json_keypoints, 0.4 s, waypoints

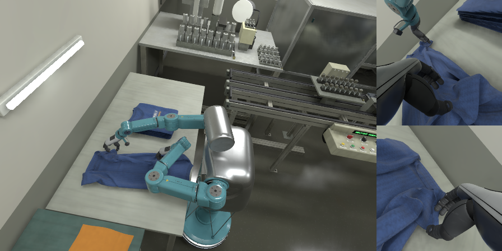R 745 -79 34, 0 0 -100, 95 32 0, 34, tips 15 22 124, 21 71 125, 4 72 125. L 390 -76 64, 0 0 -100, -100 -7 0, 40, tips 15 -20 124, 21 -74 126, 4 -74 125. Base. Camera 267 682 1219, 1 -69 -73, -98 -15 13
{"right": {"points": [744.3, -79.4, 153.8, 719.0, -88.0, 33.7, 770.7, -70.7, 33.9], "thumb": [15.3, 22.1, 124.4], "index": [20.9, 71.5, 125.5], "middle": [4.4, 71.8, 125.2]}, "left": {"points": [390.4, -75.9, 184.4, 360.1, -77.9, 64.5, 419.7, -73.9, 64.3], "thumb": [14.8, -19.6, 124.1], "index": [21.4, -74.5, 125.6], "middle": [4.2, -74.1, 125.0]}, "base": [0.0, 0.0, 0.000]}

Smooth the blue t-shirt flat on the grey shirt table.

{"right": {"points": [742.9, -76.1, 142.0, 721.0, -81.0, 21.3, 771.7, -69.5, 22.8], "thumb": [15.3, 23.6, 124.3], "index": [20.9, 70.0, 125.5], "middle": [4.4, 70.3, 125.2]}, "left": {"points": [390.1, -79.0, 147.1, 359.8, -81.3, 27.2, 419.4, -76.6, 27.0], "thumb": [14.9, -19.7, 124.1], "middle": [4.2, -74.2, 124.9]}, "base": [-0.2, 0.0, 0.000]}
